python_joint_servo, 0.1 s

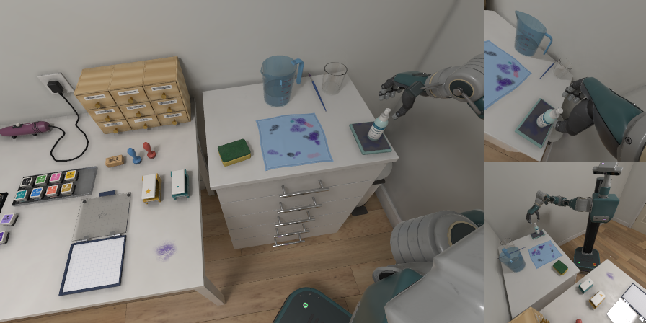R joints 106 136 -78 124 -106 75 -153, 226 -571 953, 12 -6 -99, 75 -65 13, 54, tips 15 12 125, 21 81 125, 4 82 126, -12 82 122, -27 84 109. Torso joints 555. Camera 216 89 1473, 38 -43 -82, -80 -60 -6
arm.servo_j([1.855, 2.366, -1.365, 2.156, -1.843, 1.313, -2.673])
arm.gripper.move(0.054)
arm.move_thumb(0.015, 0.012, 0.125)
arm.move_index(0.021, 0.081, 0.125)
arm.move_middle(0.004, 0.082, 0.126)
arm.move_ring(-0.012, 0.082, 0.122)
arm.move_little(-0.027, 0.084, 0.109)
torso.move(0.555)

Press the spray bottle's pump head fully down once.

arm.servo_j([1.883, 2.391, -1.326, 2.174, -1.836, 1.294, -2.686])
arm.gripper.move(0.055)
arm.move_index(0.021, 0.082, 0.125)
arm.move_little(-0.028, 0.084, 0.110)
